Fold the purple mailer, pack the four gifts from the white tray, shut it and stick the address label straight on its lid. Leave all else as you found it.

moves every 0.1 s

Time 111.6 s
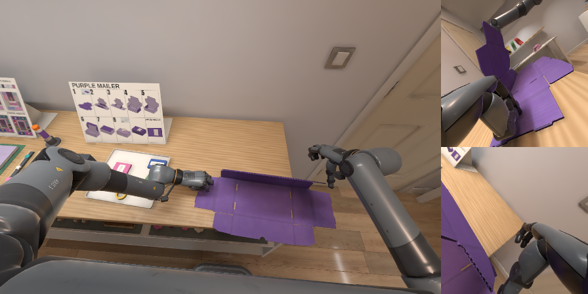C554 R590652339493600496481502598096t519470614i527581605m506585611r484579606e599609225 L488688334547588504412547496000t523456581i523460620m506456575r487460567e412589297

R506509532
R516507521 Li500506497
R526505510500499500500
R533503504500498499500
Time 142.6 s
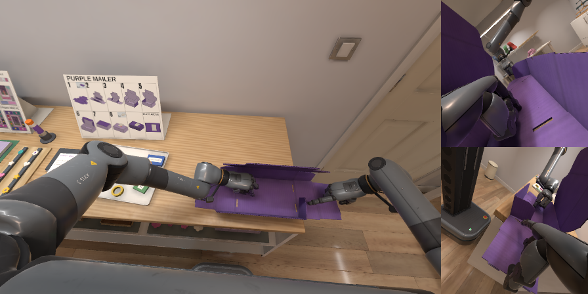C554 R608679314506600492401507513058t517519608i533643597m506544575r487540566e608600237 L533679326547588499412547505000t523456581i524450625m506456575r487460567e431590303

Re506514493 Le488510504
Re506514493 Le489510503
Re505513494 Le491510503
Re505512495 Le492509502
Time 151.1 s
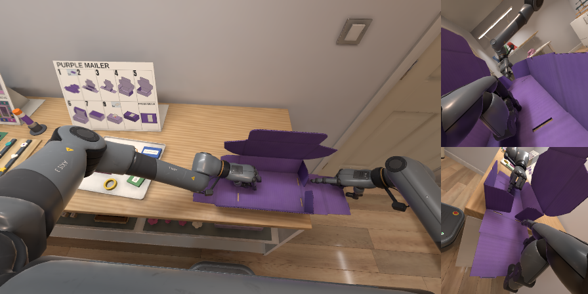C554 R609664319501600491416506554058t517519608i533643597m506544575r487540566e611596226 L533664325547588499412547505000t523456581i524450625m506456575r487460567e423582306

R527498494502498503500
R526498494502498503500
R516498496
L499506499
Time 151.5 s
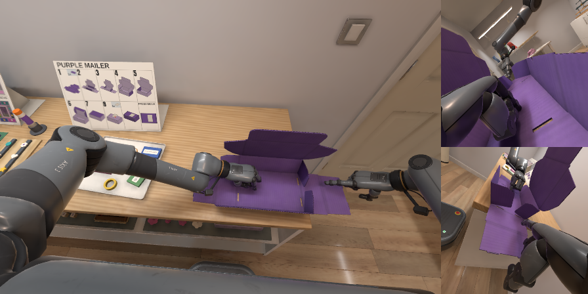C554 R618663316497600494415501552058t517519608i533642597m506544575r487540566e612595228 L532664326547588499412547505000t523456581i524450625m506456575r487460567e422582306

hold
hold
R500501501
Rt500499502i499496505m500500504r500500501
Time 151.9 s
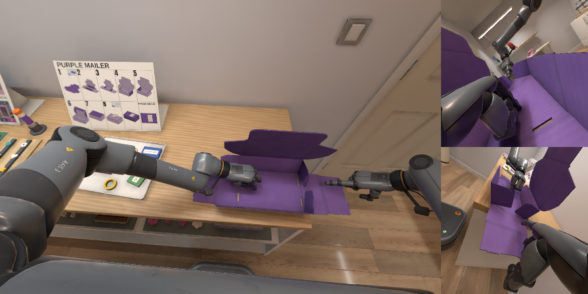C554 R619663316497600493415501552058t517519608i533642597m506544575r487540566e612595227 L533664326547588499412547505000t523456581i524450625m506456575r487460567e423582306

Rt500491511i498485515m500502520r500499513
Rt500478515i497477520m500522541r500513540
Rt500473510i497470520m500555542r497544552
Rt500478502m500553526r495560539
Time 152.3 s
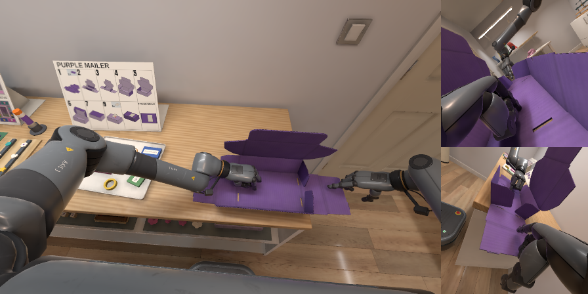C554 R619663316498600493415501552077t517499623i531619617m506566618r487553608e612595228 L533664326547588499412547505000t523456581i524450625m506456575r487460567e423582306

Rt500488499i499487506m500536507r496550514
Rm500518500r498524500
Rr499512497
hold
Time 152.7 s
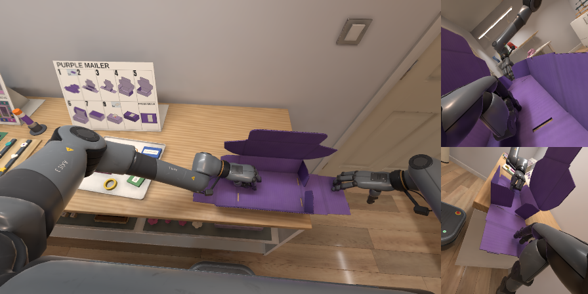C554 R619663316497600493415501552096t517487622i529607623m506606625r482603622e612595228 L533664326547588499412547505000t523456581i524450625m506456575r487460567e423582306

R501501496502502502500
R503503488506505507500
R505504481509507510500
R505505479510508511500
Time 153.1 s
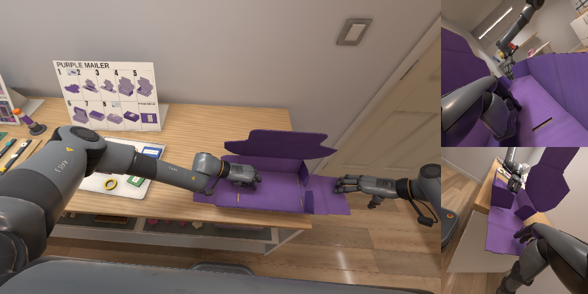C554 R619664312489599501419490557096t517487622i529607623m506607625r482607621e610596221 L533664325547588499412547505000t523456581i524450625m506456575r487460567e423582306

R505505479510508511500
R504506479510508512500
R504506479510508511500
R504506479510509511500
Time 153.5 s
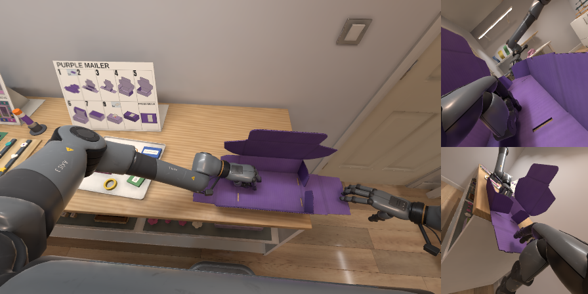C554 R621666303474595519429468563096t517487622i529607623m506607625r482607621e604600212 L533664325547588499412547505000t523456581i524450625m506456575r487460567e423582306

R504506479510509511500
R504506479510508512500
R504506480510508512500
R504507479509508511500
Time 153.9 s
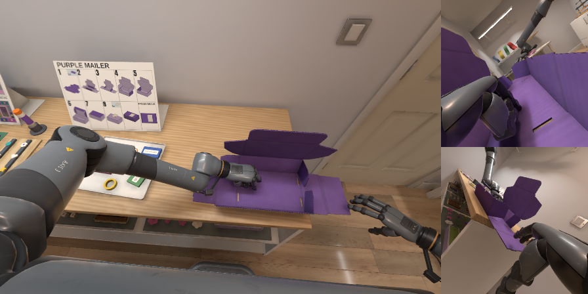C554 R623668294462585537445447565096t517487622i529607623m506607625r482607621e598605207 L533664326547588499412547505000t523456581i524450625m506456575r487460567e423582306

R503506479509508511500
R503506480510508511500
R503511484508507509500
R501520493504503505500
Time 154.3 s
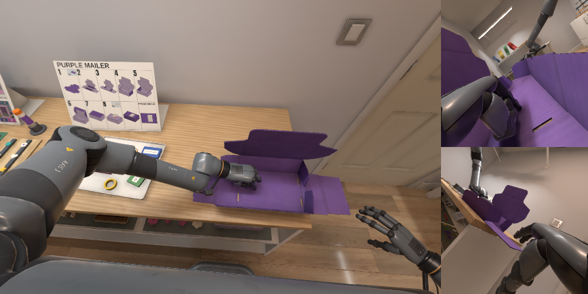C554 R624670287456574551460433562096t517487622i529607623m506607625r482607621e593608207 L533664326547588499412547505000t523456581i524450625m506456575r487460567e423582306

R500526500
R499528503
R499529502
R500529502
